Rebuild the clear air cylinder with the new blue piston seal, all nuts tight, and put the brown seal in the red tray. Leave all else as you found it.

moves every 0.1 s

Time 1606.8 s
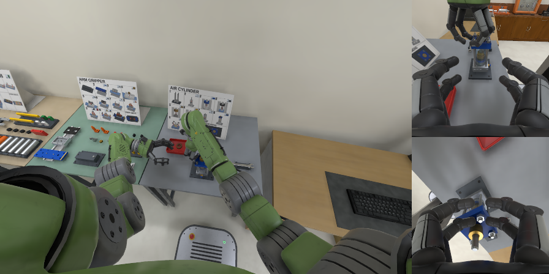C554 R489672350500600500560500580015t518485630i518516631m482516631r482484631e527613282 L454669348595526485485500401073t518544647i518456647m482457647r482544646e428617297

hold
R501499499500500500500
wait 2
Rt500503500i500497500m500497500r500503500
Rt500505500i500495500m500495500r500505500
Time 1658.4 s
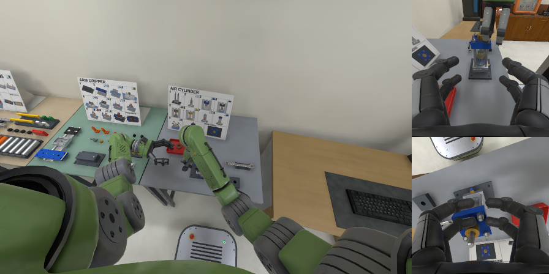C554 R488672332500600500408500540015t518484631i518516631m482516630r482485631e529634270 L454670348595526485485500401073t518544647i518456647m482457647r482544646e428618297

hold
hold
hold
R501500499t500505500i500495500m500495500r500505500
hold
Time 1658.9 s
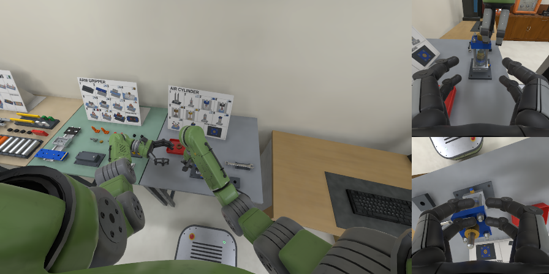C554 R489673332500600500408500540013t518485631i518515631m482515630r482486631e529634270 L454670348595526485485500401073t518544647i518456647m482457647r482544646e428618297

Ri500495500m500495500r500505500
Rt500504500i500495500m500495500r500501500
Ri500495500m500499500
Rt500504500i500495500m500500499
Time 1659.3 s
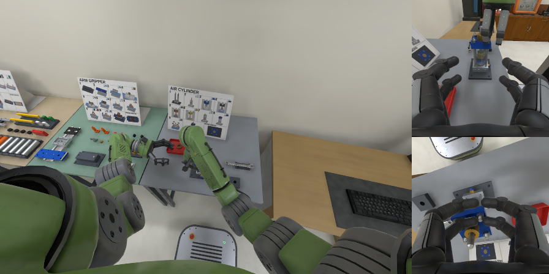C554 R488673332500600500408500540002t518491631i518509631m482511631r482488631e529634270 L454670348595526485485500401073t518544647i518456647m482457647r482544646e428618297

Rt500504500i500496500r500500499
Rt500501499i500497498m500496498r500504498
Rt500507494i500488491m500486492r500514492
Rt501514488i500478481m500476483r500524483
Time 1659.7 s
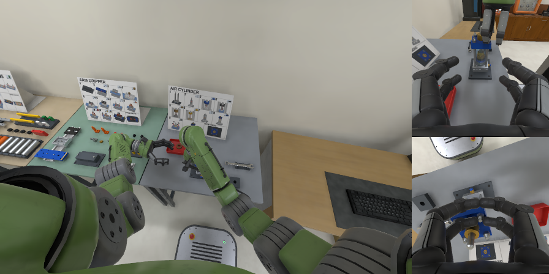C554 R489673332500600500408500540000t518494630i518505629m482511631r482488631e529634270 L454670348595526485485500401073t518544647i518456647m482457647r482544646e428618297

Rt501518484i500472475m500469474r500531474
Ri500473476
R499499499500510500500t499517486
R497499501500529500500i500474477
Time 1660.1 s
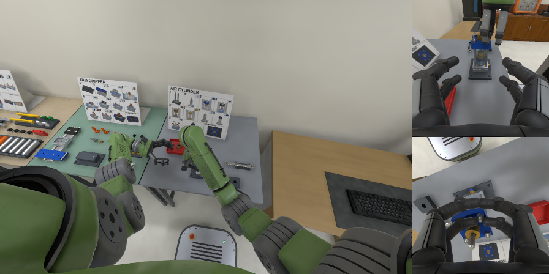C554 R488673332500600500413500549000t519494629i518504629m482511631r482488631e529634270 L454670348595526485485500401073t518544647i518456647m482457647r482544646e428618297

R496499503500543500500
R496499504500548500500
R496499505501549500500t501517486
R497499506501549500500
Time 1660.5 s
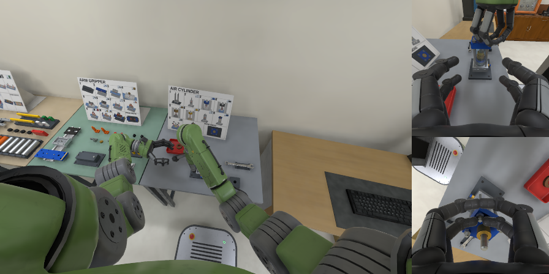C554 R486673334500600500464500593000t518495629i518504629m482511631r482487631e527633273 L453670348595526485485500401073t518544647i518456647m482457647r482544646e428618297

R498499505500538500500
R499499502500520500500r500532473
hold
hold
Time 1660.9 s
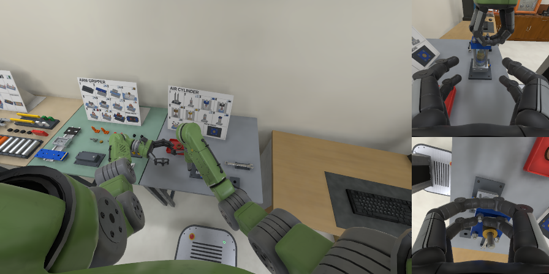C554 R486673335500600500490500599000t519495629i518504629m482511631r482487631e526632274 L453670348595526485485500401073t518544647i518456647m482457647r482544646e427618297

hold
Rt499515488i500476480m500472477r500529476
Rt499506495i500489491m500483488r500518488
Rt500494501i500505500m500498498r500503497
Rt500490502i500511502m500505500r500497499
Rm500506500
Ri500508502r500496500
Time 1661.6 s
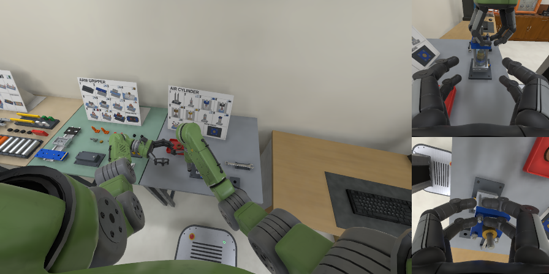C554 R486673335500600500490500599010t518486630i518512630m482514630r482486630e527632274 L453670348595526485485500401073t518544647i518456647m482457647r482544646e428618297

Rm500502500r500498500
hold
R502499497500489501500
R503499494500471501500
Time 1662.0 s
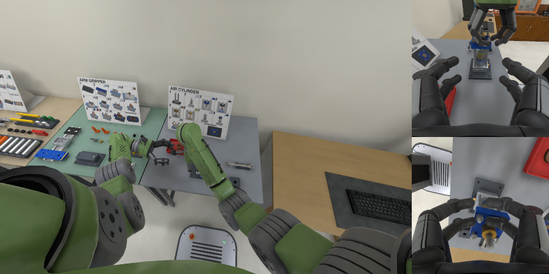C554 R486673335500600500484500599015t518484631i518515631m482516631r482484630e527633273 L454670348595526485485500401073t518544647i518456647m482457647r482544646e428618297

R504499492500457500500
R504499493500452500500
R505500493500451500500
R506500494500451500500
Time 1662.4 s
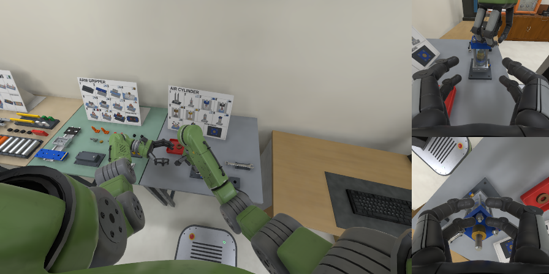C554 R487673333500600500428500569015t518484631i518515631m482516631r482484630e528633271 L454670348595526485485500401073t518544647i518456647m482457647r482544646e428618297

R506499495500462500500
R504499497500480500500
hold
hold
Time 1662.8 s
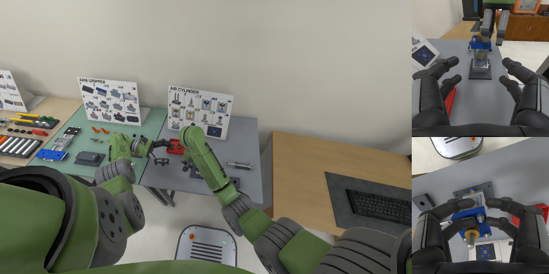C554 R488673332500600500408500540015t518484631i518515631m482516631r482484630e529634270 L454670348595526485485500401073t518544647i518456647m482457647r482544646e428618297

hold
Rt500506500i500495500m500495500r500504500
hold
Rt500505500i500495500m500495500r500504500
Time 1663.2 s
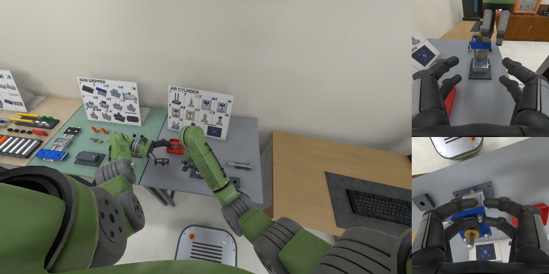C554 R488673332500600500408500540006t518489631i518512631m482512631r482487630e529634270 L454670348595526485485500401073t518544647i518456647m482457647r482544646e428618297

Rt500504500i500495500m500495500r500505500
Ri500495500m500498500
Rt500503500i500495500m500500499r500499500
Rt500504500i500496500m500500499r500500499
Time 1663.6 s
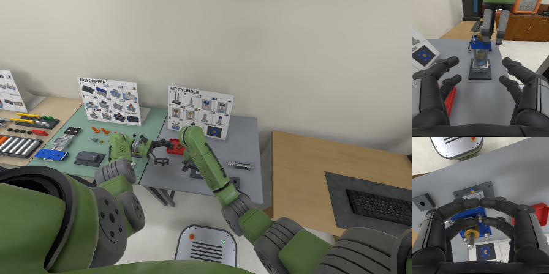C554 R488673332500600500408500540000t518492631i518507631m482511631r482488631e529634270 L454670348595526485485500401073t518544647i518456647m482457647r482544646e428618297

Rt500501499i500497498m500495498r500505498
Rt500508494i500487491m500484492r500515492
Rt500514488i500477481m500474482r500526483
Rt500519483i500472474m500468472r500532473
Rt500518485
R499500500500511500500i500473476
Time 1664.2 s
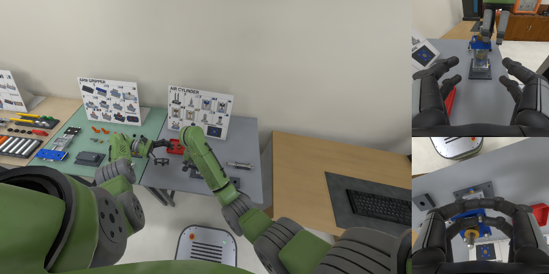C554 R488673332500600500409500541000t518495629i518504629m482511631r482488631e529634270 L454670348595526485485500401073t518544647i518456647m482457647r482544646e428618297

R497500502500529500500
R496500503500543500500
R495500504500548500500
R496500505500549500500
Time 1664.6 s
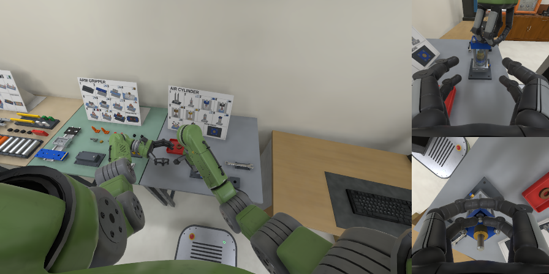C554 R486673334500600500448500585000t518495629i518504629m482511631r482487631e528633272 L453670348595526485485500401073t518544647i518456647m482457647r482544646e428618297

R497499506500549500500
R498500505500539500500
R499500502501520500500
R499499500501506501500
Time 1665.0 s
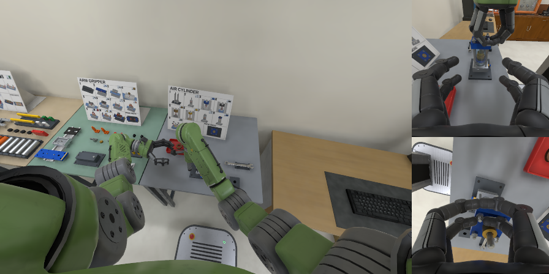C554 R486673335501600500488500599000t518495629i518504629m482511632r482487632e526632274 L453670348595526485485500401073t518544647i518456647m482457647r482544646e427618297

Rr500533472
hold
Rt501516487i500476479m500470475r500531475
R499500499t501506495i500488491m500482487r500519487
Rt500494500i500505499m500498496r500504496
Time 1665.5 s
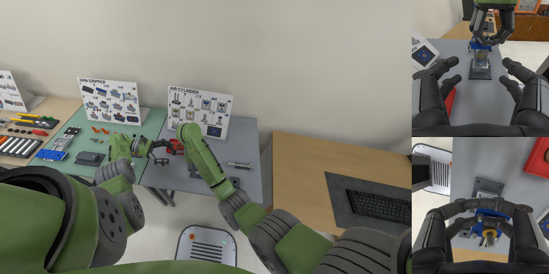C554 R486673335500600500489500599000t518494629i518504629m482511632r482487632e526632274 L453670348595526485485500401073t518544647i518456647m482457647r482544646e427618298

Rt500490502i500512502m500505499r500497499
Rt500491502m500506499
Rr500496500
Rm500502500r500498500
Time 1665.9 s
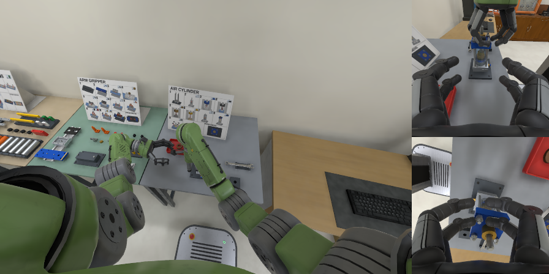C554 R486673335500600500489500599015t518484631i518515631m482516630r482484631e527632273 L454670348595526485485500401073t518544647i518456647m482457647r482544646e428618297

Ri500501500
R502498499
R502497499r500501500
R501497499
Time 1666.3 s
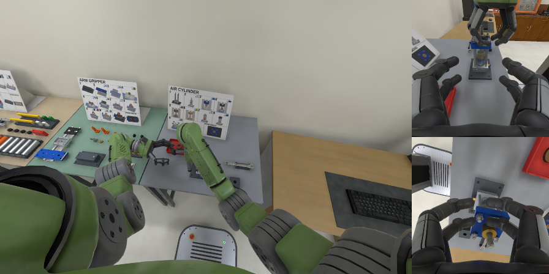C554 R486672335500600500489500599016t518484631i518516631m482516630r482484630e527632274 L454670348595526485485500401073t518544647i518456647m482457647r482544646e428618297

hold
hold
hold
R501494499
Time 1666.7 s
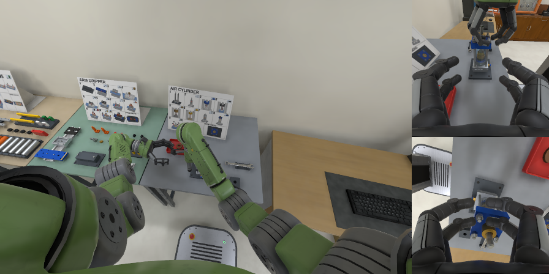C554 R486672335500600500489500599016t518484631i518516631m482516630r482484630e527632274 L454670348595526485485500401073t518544647i518456647m482457647r482544646e428618297

R501489499
R502484499500499500500
R502482498500498500500
R502481498500497500500
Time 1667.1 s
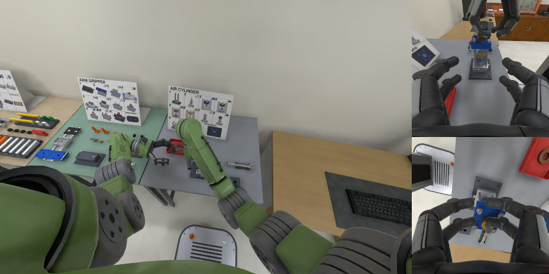C554 R486666335499600500487499599016t518484631i518516631m482516630r482484630e526631275 L454670348595526485485500401073t518544647i518456647m482457647r482544646e428618297

R506479498500494500500
R510476498500490500500
R509481498500491500500
R505490499500495500500
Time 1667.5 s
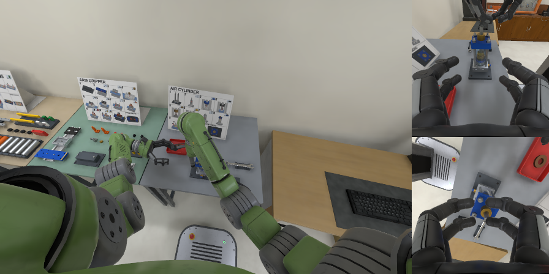C554 R489658335499600500476499597016t518484631i518516631m482516630r482484630e528624274 L454670348595526485485500401073t518544647i518456647m482457647r482544646e428618297

hold
R500499499
hold
Rt500499500i500501500m500501500r500498500
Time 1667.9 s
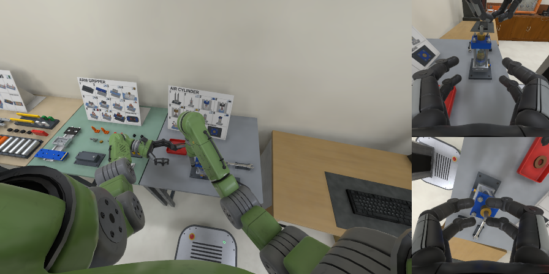C554 R489658335500600500475500597016t518484631i518516631m482516630r482484630e528623274 L454670348595526485485500401073t518544647i518456647m482457647r482544646e428618297

R506498499500495500500t500494500i500506500m500506500r500494500
R512496501500487500500r500494500
R516496502500483500500
R518498503500482500500
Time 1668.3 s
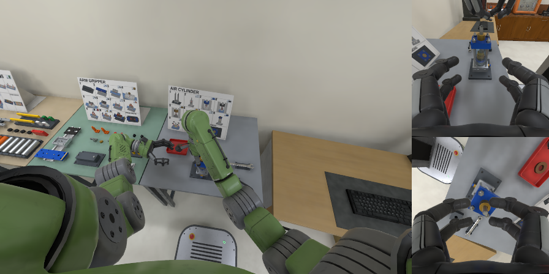C554 R493657336499600500458500591027t518478631i518521631m482522630r482479631e530622274 L454670348595526485485500401073t518544647i518456647m482457647r482544646e428618297

R518499503500481499500
R517499503500481499500
R517499503500481500500
R518500503500481500500
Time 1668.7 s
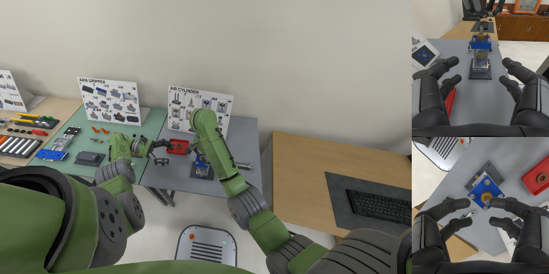C554 R500657338500600500435500576028t518478631i518522631m482522630r482478631e533621273 L454670348595526485485500401073t518544647i518456647m482457647r482544646e428618297

R518500503500482500500
R518500503500482500500
R518499503500481500500
R517499502500481500500
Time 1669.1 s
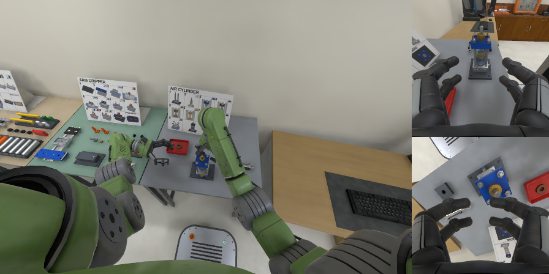C554 R507657339500600500417500556028t518478631i518522631m482522630r482478631e536620272 L453670348595526485485500401073t518544647i518456647m482457647r482544646e428618297

R517499502500482500500
R517499502500482500500
R518499503501481500500
R518500502500481499500
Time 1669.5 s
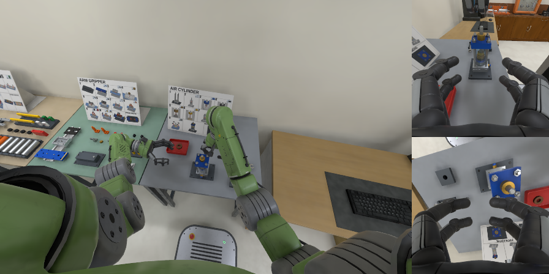C554 R513657340500600500406500535028t518478631i518522631m482522630r482478631e539619272 L453670348595526485485500401073t518544647i518456647m482457647r482544646e428618297

R517499503500482500500
R517499503500482500500
R518501502500481500500
R517502502500481500500
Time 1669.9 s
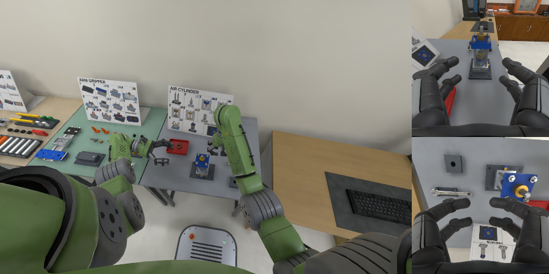C554 R521657342500600499400500505028t518478631i518522631m482522630r482478631e541618271 L453670348595526485485500401073t518544647i518456647m482457647r482544646e428618297

R517505502500482500500
R517508501501482500500
R518511501501481500500
R518511501500481500500
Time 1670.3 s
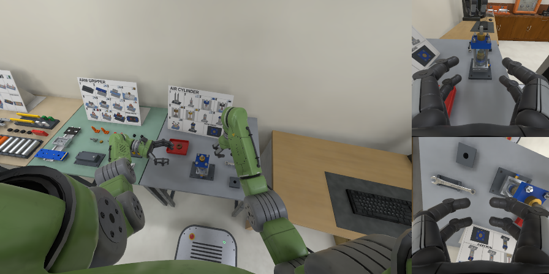C554 R528661343500600500402500478028t518478631i518522631m482522630r482478631e544618270 L453670348595526485485500401073t518544647i518456647m482457647r482544646e428618297

R517511501500482500500
R517511501501482499500
R517511501501481500500
R517511501500481500500
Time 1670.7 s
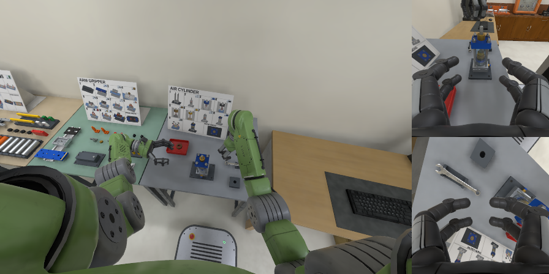C554 R535666344500600500412500453028t518478631i518522631m482522630r482478631e546620269 L453670348595526485485500401073t518544647i518456647m482457647r482544646e428618297

R517512501500482500500
R517511501500482500500
R517511501501481500500
R517511501501481500500
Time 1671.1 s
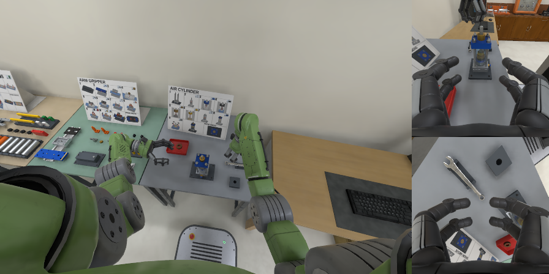C554 R541671345500600500428500431028t518478631i518522631m482522630r482478631e548620269 L453670348595526485485500401073t518544647i518456647m482457647r482544646e427618297

R517511501500482500500
R517510501500482500500
R517510501501481500500
R517511501501481500500
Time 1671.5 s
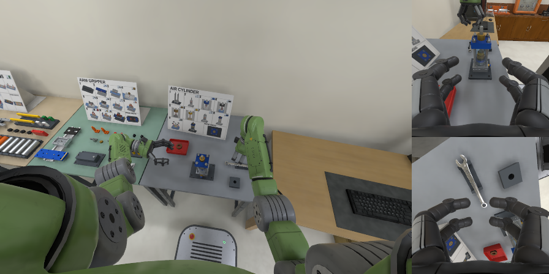C554 R548676346500600500449500414028t518478631i518522631m482522630r482478631e550621269 L453670348595526485485500401073t518544647i518456647m482457647r482544646e427618297

R517511501501482500500
R517511501500482500500
R516511500500482500500
R516511500501483499500
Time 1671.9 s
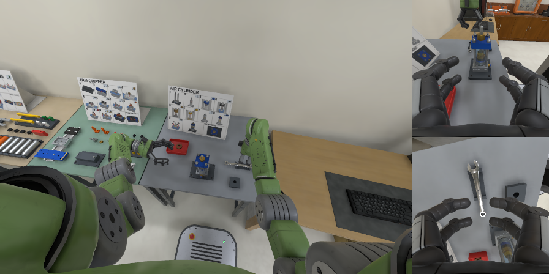C554 R555681347499600499473499404028t518478631i518522631m482522630r482478631e552622270 L453670348595526485485500401073t518544647i518456647m482457647r482544646e427618297

R513508500501486500500
R509505500500490500500
R505502500
hold
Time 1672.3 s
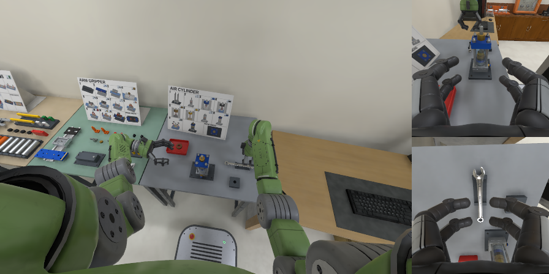C554 R558683347500600499485499401028t518478631i518522631m482522630r482478631e553622270 L453670348595526485485500401073t518544647i518456647m482457647r482544646e427618297

hold
hold
Rt500497504i500504504m500503504r500497504
Rt500485512i500516513m500516513r500484513
Rt500465517i500535517m500535517r500465517
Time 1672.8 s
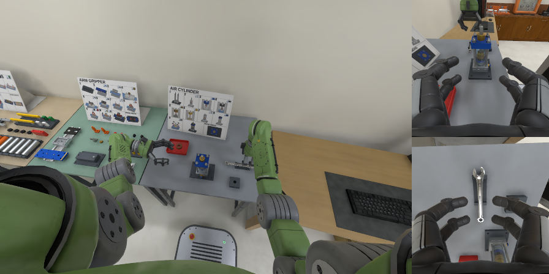C554 R558683347500600500485500401047t518469640i518531640m482532639r482469640e553622270 L453670348595526485485500401073t518544647i518456647m482457647r482544646e427618297

Rt500456511i500545511m500544511r500455511
Rt500470504i500532504m500531504r500468504
Rt500481499i500520499m500520499r500480499
Rt500492499
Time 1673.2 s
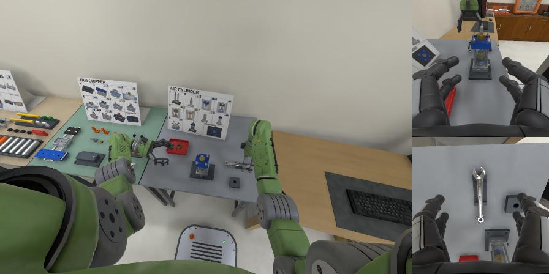C554 R558683347500600500485500401126t518429648i518572647m482572647r482428647e553622270 L453670348595526485485500401073t518544647i518456647m482457647r482544646e427618297

Ri500504499r500496499
Rt500501500i500499500m500499500r500500499
R501501499t500509500i500493500m500492500r500507500
R501502499t500512500i500488500m500488500r500512500
R501505499t500510499i500490499m500489500r500512500
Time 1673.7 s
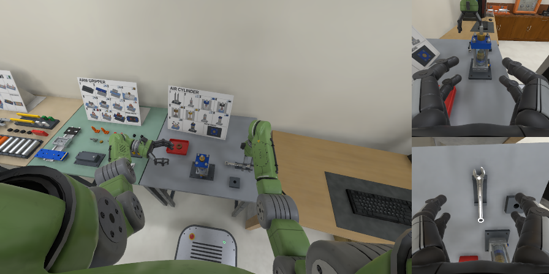C554 R558683347500600500484500401112t518436647i518564647m482564647r482436647e554622270 L453670348595526485485500401073t518544647i518456647m482457647r482544646e427618297

R501508499t500507499i500491499m500489499r500511499
R501511498t500505499i500490499m500489499r500511499
R501512498t500505500i500489500m500489500r500511500
R501512498t500506500i500488500m500488500r500513500
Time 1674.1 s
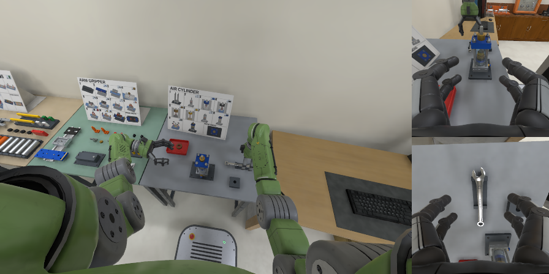C554 R558688347500600499485499401095t518443646i518554646m482553646r482447646e554624270 L453670348595526485485500401073t518544647i518456647m482457647r482544646e427618297

R500512499t500507500i500488500m500487500r500513500
R500512499t500508500i500488500m500488500r500512500
R500512499t500508500i500488500m500488500r500512500
R501513499t500509500i500488500m500488500r500512500
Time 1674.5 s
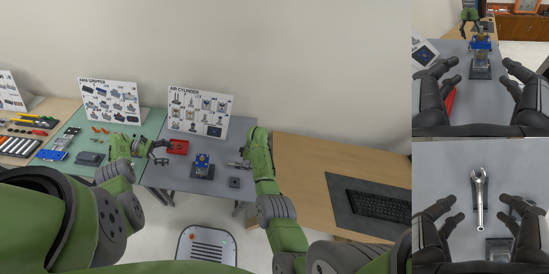C554 R558693347500600499484499401072t518452647i518540647m482538647r482462646e553625270 L453670348595526485485500401073t518544647i518456647m482457647r482544646e427618297

R501513499t500509500i500488500m500488500r500512500
R501512498t500509500i500488500m500488500r500512500
R500510499501499500500t500512500i500489500m500495500r500505500
R500508499t500512500i500495500m500495500r500505500
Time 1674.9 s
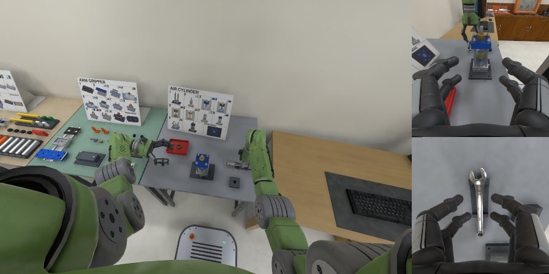C554 R557699347500600500485500401042t518466647i518525647m482525647r482475646e553627270 L453670348595526485485500401073t518544647i518456647m482457647r482544646e427618297

R501505499t500512500i500496500m500497500r500503500
R501503499t500501499i500497499m500496499
Rt500511497i500480494m500481494r500519494
Rt500503500i500499500m500499500r500501500
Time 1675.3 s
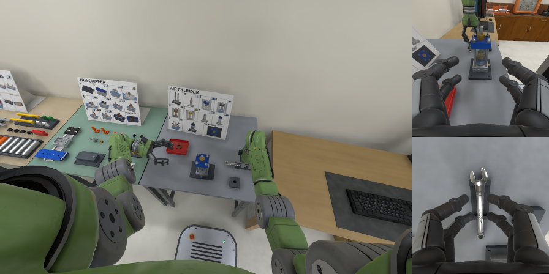C554 R558700347500600500485500401021t518477645i518514644m482515644r482485644e554627271 L453670348595526485485500401073t518544647i518456647m482457647r482544646e427618297

hold
Rt500500502
hold
R501501498t500501500
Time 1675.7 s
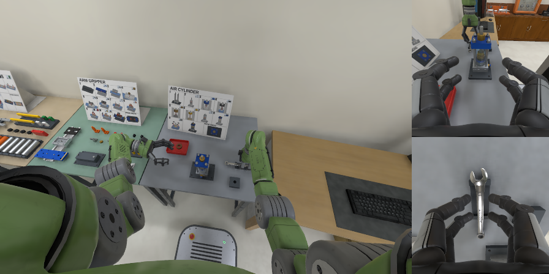C554 R558700347500600500485500401027t518478647i518521646m482521646r482479646e553627270 L453670348595526485485500401073t518544647i518456647m482457647r482544646e427618297

R501503498
R501505499
R500505499
R500506499
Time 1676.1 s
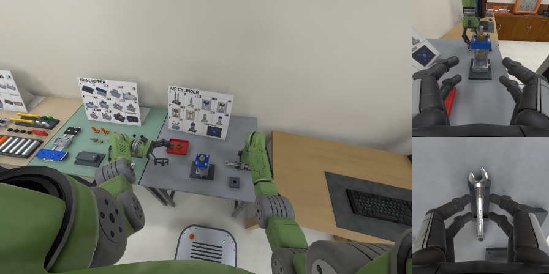C554 R557702347500600500485500401027t518478646i518521646m482522646r482479646e553627271 L453670348595526485485500401073t518544647i518456647m482457647r482544646e427618297

R501506499
R501506499
R501505499
R500504499
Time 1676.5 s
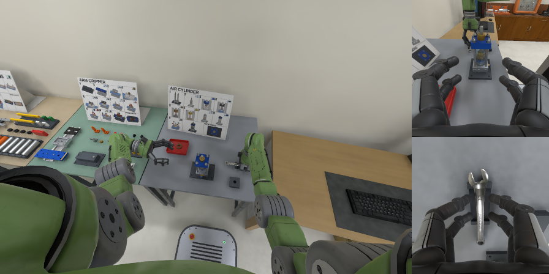C554 R558705347500600500485500401027t518478646i518521646m482522646r482479646e554628271 L453670348595526485485500401073t518544647i518456647m482457647r482544646e427618297

hold
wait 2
R501500498
R501501498
hold
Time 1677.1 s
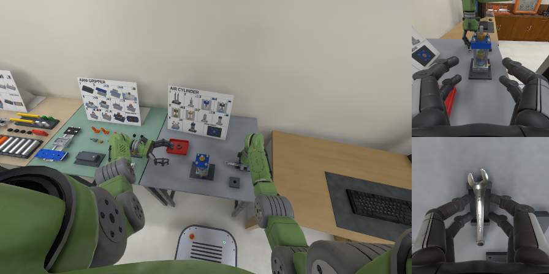C554 R558705347500600500485500401027t518478646i518521646m482522646r482479646e554628271 L453670348595526485485500401073t518544647i518456647m482457647r482544646e427618297

R501500499
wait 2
Rt500505500i500496500m500496500r500504500
hold
Rt500505500i500495500m500496500r500505500
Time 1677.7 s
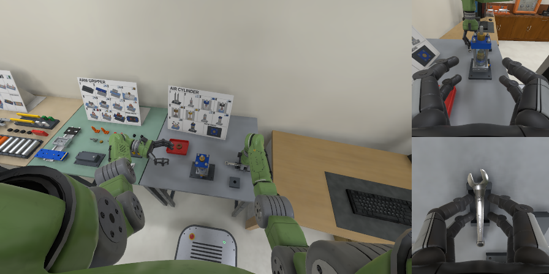C554 R558705347500600500485500401021t518482646i518519646m482519646r482481646e554628271 L453670348595526485485500401073t518544647i518456647m482457647r482544646e427618297

Rt500505500i500495500m500496500r500505500
Rt500505500i500495500m500496500r500504500
Rt500505500i500495500m500496500r500505500
Rt501500500i500498500m500496500r500505500
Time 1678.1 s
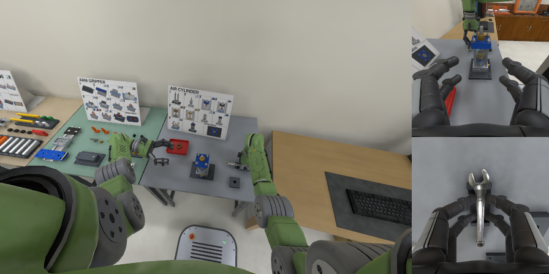C554 R558705347500600500485500401012t518486647i518515647m482515646r482486647e554628271 L453670348595526485485500401073t518544647i518456647m482457647r482544646e427618297

Rt500499500i500500499m500496500r500505500
Rt500501500i500498500m500499500r500501500
Rt500516493i500479490m500481491r500520490
Rt500528485i500462477m500464477r500537476
